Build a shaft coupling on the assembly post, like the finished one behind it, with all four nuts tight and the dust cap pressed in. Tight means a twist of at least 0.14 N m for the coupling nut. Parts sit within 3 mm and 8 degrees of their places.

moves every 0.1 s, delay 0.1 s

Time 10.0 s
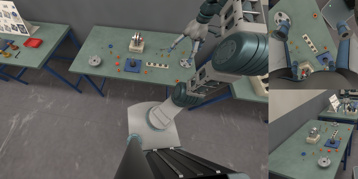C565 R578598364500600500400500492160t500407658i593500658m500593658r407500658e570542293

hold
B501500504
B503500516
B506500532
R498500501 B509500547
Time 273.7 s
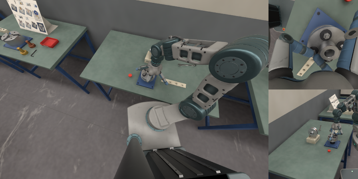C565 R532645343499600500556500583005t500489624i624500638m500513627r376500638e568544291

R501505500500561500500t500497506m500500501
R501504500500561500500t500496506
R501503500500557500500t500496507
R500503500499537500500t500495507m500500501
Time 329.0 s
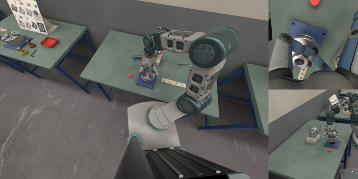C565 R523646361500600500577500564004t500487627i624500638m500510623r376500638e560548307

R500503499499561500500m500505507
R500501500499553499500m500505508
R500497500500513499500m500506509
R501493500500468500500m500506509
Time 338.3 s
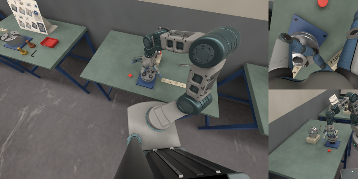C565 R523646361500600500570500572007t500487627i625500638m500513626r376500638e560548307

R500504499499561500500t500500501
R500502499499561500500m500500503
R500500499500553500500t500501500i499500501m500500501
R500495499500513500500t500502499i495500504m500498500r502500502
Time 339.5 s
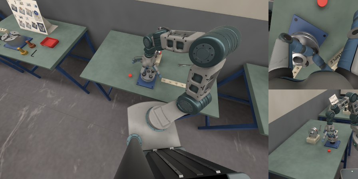C565 R523646360500600500562500578004t500487627i624500638m500510623r376500638e560548308

R500505499500561500500m500504506e499504499
R500503499499562500500m500505508e499505499
R500502499499558500500
R500502499500537500500m500506509
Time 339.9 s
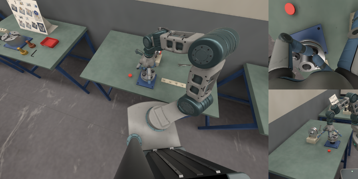C565 R523646361500600500600500503005t500487628i624500638m500511623r376500638e560549307

Rm500506509
Rm500506510
Rm500507510
R501503499t500495500m500514510
R500499499500495500500m500515510
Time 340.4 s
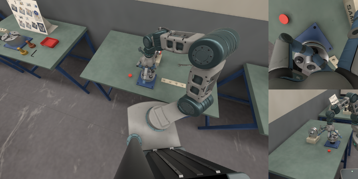C565 R523646360500600500598500482005t500487628i624500638m500511625r376500638e560549307

R501496499500489500500m500517510
R501496500500487500500m500511506
R500496500500488500500m500498497
R500498500500492500500m500493494
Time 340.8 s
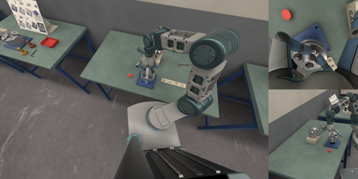C565 R523644360500600500600500500024t500482628i624500638m500526634r376500638e560548306

Rm500493494
hold
hold
R500493500
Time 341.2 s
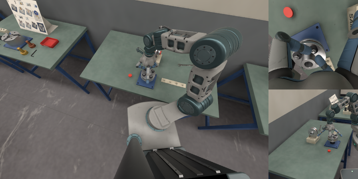C565 R524644360500600500600500502018t500482628i624500638m500519628r376500638e561548306

R500485500
R500477500
R500473500
R499474500
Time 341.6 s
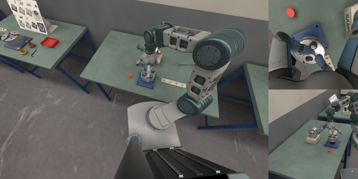C565 R524635360500600501600500502018t500482628i624500638m500519628r376500638e562546304

R500480500
R500489500
R500496500
hold
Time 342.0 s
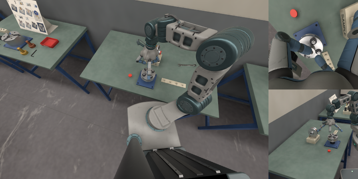C565 R523630360500600500600500502018t500482628i624500638m500519628r376500638e563545302

hold
Rt500499500
Rt500492511i496500504m500507511r504500504
Rt500472526i487500510m500529527r513500510
Rt500447530i477500516m500557531r524500516
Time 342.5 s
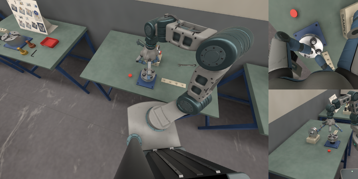C565 R523630360500600500600500502025t500478634i622500640m500522633r378500640e563546303

Rt500438518i474500516m500562520r526500516
Rt500452504m500551505
Rr511500505
Rt500491498i495500502
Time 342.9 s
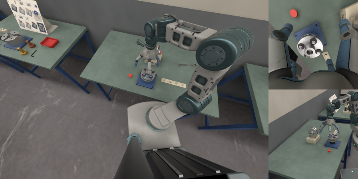C565 R523630360500600500600500502155t500411659i597500656m500586659r403500656e563546303

hold
R500498500t500505500i493500500m500495499r506500500
R501488501500498500500t500512500i488500500m500489500r512500500
R504477502500496500500t500512500i488500500m500489500r512500500
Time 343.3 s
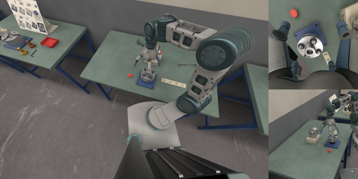C565 R524629360500600500600500502160t500410658i590500658m500590658r410500658e563545303

R512467504500494500500t500511500i488500500m500489500r511500500
R522462507500493500500t500511500i489500500m500489500r511500500
R535469511500492500500t500511500i489500500m500489500r511500500
R545482514499491499500t500511500i489500500m500489500r511500500
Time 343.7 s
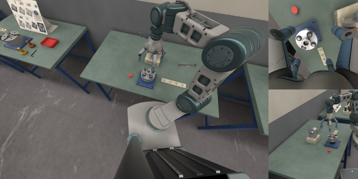C565 R530615362499600501599501512131t500426658i576500658m500576658r424500658e566544300

R550495516499491499500t500511500i489500500m500489500r511500500
R551504516500492500500t500511500i489500500m500489500r511500500
R551510516500492500500t500511500i489500500m500489500r511500500
R550513515500491499500t500511500i488500500m500489500r511500500
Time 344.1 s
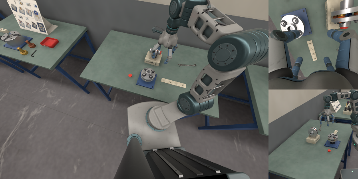C565 R551613369499600500597501524105t500439658i563500658m500563658r437500658e571544299

R549515516500491499500t500512500i488500500m500489500r511500500e511509507
R550515516501492499500t500512500i488500500m500488500r512500500
R551515515501492500500t500513500i488500500m500488500r512500500
R549515516501492500500t500513500i488500500m500487500r513500500
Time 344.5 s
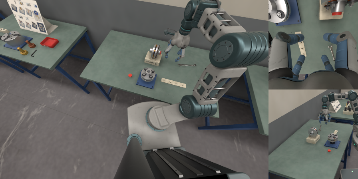C565 R575620376499600500592501538074t500456658i548500658m500549658r452500658e577548305

R549516516500492499500t500513500i487500500m500487500r513500500
R550516515500492499500t500513499i487500499m500487499r513500499
R549517516501491499500i487500499m500486499r513500499
R548518516501491500500t500506500i488500500m500487500r513500500
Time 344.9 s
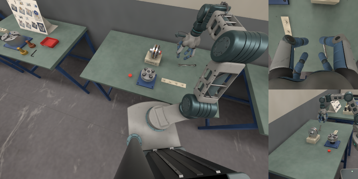C565 R594626382500600499588501548046t500470658i535500658m500535658r465500658e583551310

R546521515501492500500t500503499i496500499m500496499r504500499
R545526515501492499500t500514494i482500492m500482492r518500492
R541531514500491499500t500504498i493500497m500493497r507500497e518522520
R536536512500491499500t500511495i480500491m500479491r520500491e518525519
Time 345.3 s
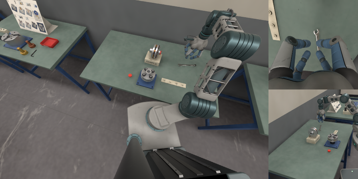C565 R614636388499600500581501559022t500480654i521500654m500521654r479500654e591558319

R528541509501492499500t500494504i506500504m500506504r494500504e516524516
R521543507501493499500t500503500i496500499m500496499r504500499
R511537504t500492504i511500506m500512506r489500506
R504527502
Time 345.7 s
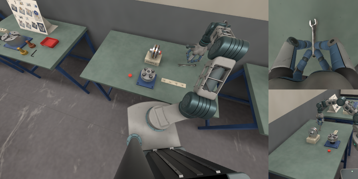C565 R625653391500600499573501568016t500481655i517500654m500517654r483500654e598568327

R500514501
hold
hold
hold
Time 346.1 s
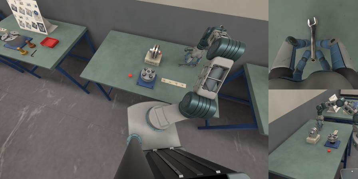C565 R625658392500600500573500568030t500475657i524500657m500524657r476500657e599571329

hold
R500500500500499500500
R500503499
R499508499500501500500
R499513499
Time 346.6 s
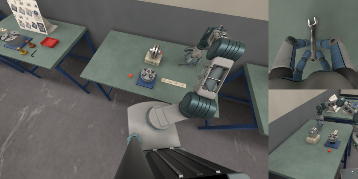C565 R625659392500600500573500568030t500475657i524500657m500524658r476500657e599571329

R499515500
R500512500
R500506500
hold
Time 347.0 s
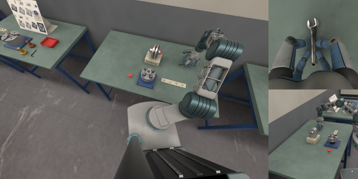C565 R625664391500600500574500568030t500475657i524500657m500525658r476500657e599572330

hold
Rt500505500i496500500m500495500r505500500
hold
Rt500505500i496500500m500495500r505500500
Rt500505500i495500500m500495500r505500500
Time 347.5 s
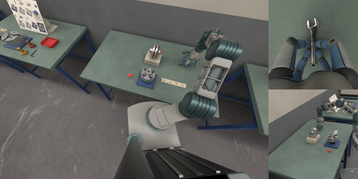C565 R625665391500600500574500568022t500479657i521500657m500521658r480500657e599573330

Rt500505500m500495500r505500500
Rt500505500i495500500m500495500r505500500
Rt500505500i495500500m500495500r505500500
Rt500505500i495500500m500494500r505500500
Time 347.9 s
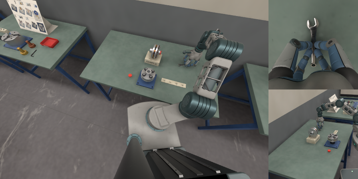C565 R625664391500600500574500568012t500485658i516500657m500516658r485500657e599573330

Rt500500499i501500500m500494500r505500500
Rt500507496i490500495m500490494r510500495
Rt500519488i473500482m500473481r527500482
Rt500529481i459500468m500459466r540500466
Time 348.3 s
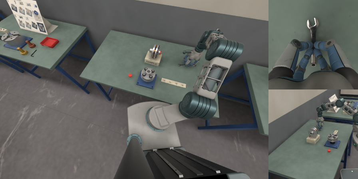C565 R625664392500600500574500568010t500485658i516500658m500514659r487500659e599572330

Rt500531478i456500463m500456462r543500462
hold
hold
R500494500
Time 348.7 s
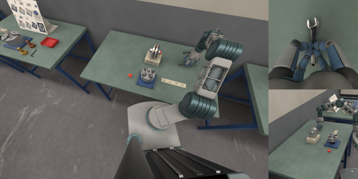C565 R625664391500600500574500568007t500487657i514500657m500513658r488500658e599573330

R498488499500498501500
R490484495500489500500
R481482489500479500500
R471481485500471500500e486482479
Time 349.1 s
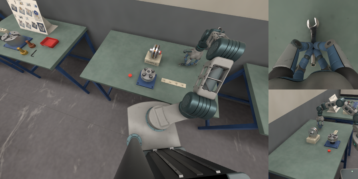C565 R623661390500600500569500572007t500487657i514500657m500513658r488500658e598570328

R465481482500467500500e484482476
R462483480500465500500e483482476
R461483480499464501500
R460484480499463501500
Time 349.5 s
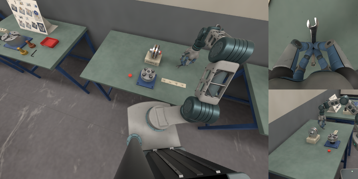C565 R610653383501600501530499596007t500487657i514500657m500513658r488500658e591562318

R460484480499463500500
R460484479499464500500
R461484479499464501500
R461485480499464501500
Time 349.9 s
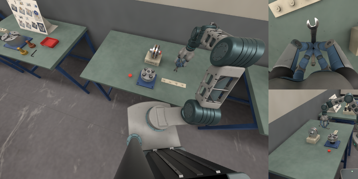C565 R593646375501600500476500597007t500487657i514500657m500513658r488500658e584554308

R461485480500464500500
R461485480500464500500
R461485480499464500500
R461485480499464500500
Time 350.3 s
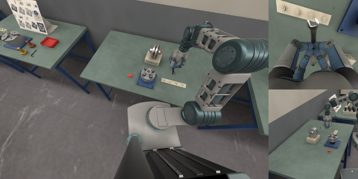C565 R574639365500600501425500566007t500487657i514500657m500513658r488500658e577547297

R460485480499464501500
R460484479499464501500e493496483
R461485479499464500500e493497485
R461485480500464500500e494496487
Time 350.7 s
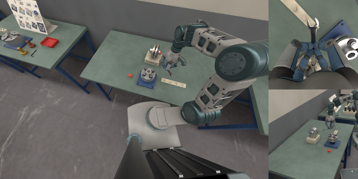C565 R557632356500600500402500519007t500487657i514500657m500513658r488500658e574545289

R461485480500464500500e496496490
R461485480499464500500e497497493
R461485480499464500500e497497496
R460485480499464501500e497497498
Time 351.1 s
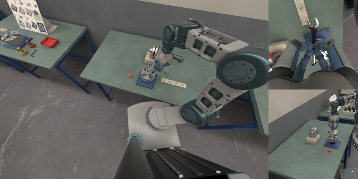C565 R543627349501600501404501473007t500487657i514500657m500513658r488500658e573543286

R460487480499464501500
R460490479500464500500
R460494479500464500500
R460501479499464500500
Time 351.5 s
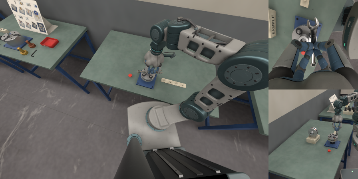C565 R526622340500600500432501427007t500487657i514500657m500513658r488500658e571543286

R462509481499464500500
R468521484500465501500
R477529488500467501500e489500516
R488530493500473501500
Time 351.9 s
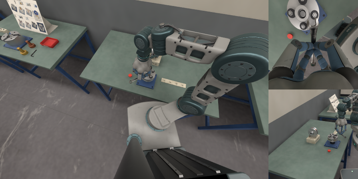C565 R510625332500600500478500402007t500487657i514500657m500513658r488500658e567543291

R494525498500480500500
R499513499500489500500
hold
R501500500
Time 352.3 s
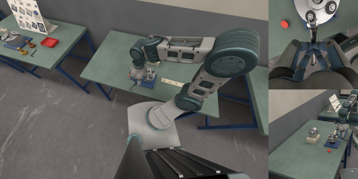C565 R506636330501600500509500400007t500487657i514500657m500513658r488500658e563543296

hold
R499500500
R497504500500503500500
R496508500500505500500
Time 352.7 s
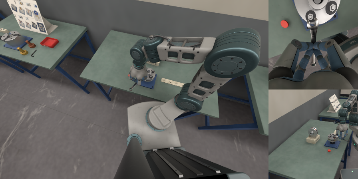C565 R506636330500600500509500400007t500487657i514500657m500513658r488500658e563543295

R497507500
R499505501
R502503503
R503501505
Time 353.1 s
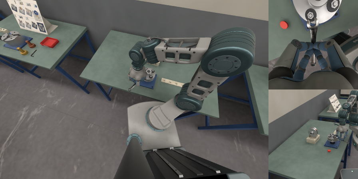C565 R505639331500600500505500400007t500487657i514500657m500513658r488500658e561543297

hold
hold
hold
R501499500
R500499498
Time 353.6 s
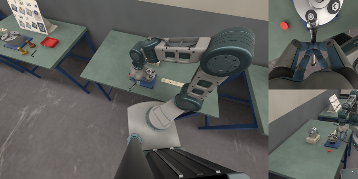C565 R506639331500600500505500400007t500487657i514500657m500513658r488500658e561543297

R499500497
R498500496
hold
hold
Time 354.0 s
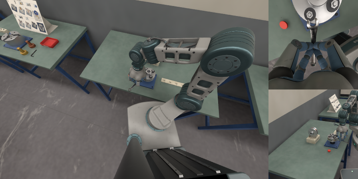C565 R505639330500600500505500400007t500487657i514500657m500513658r488500658e561543296

hold
R500494500
R500490500
R499492504500502500500
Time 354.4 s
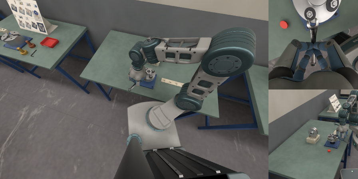C565 R505637330500600500505500400007t500487657i514500657m500513658r488500658e562543296

R499497507500505500500
R499500506
hold
hold
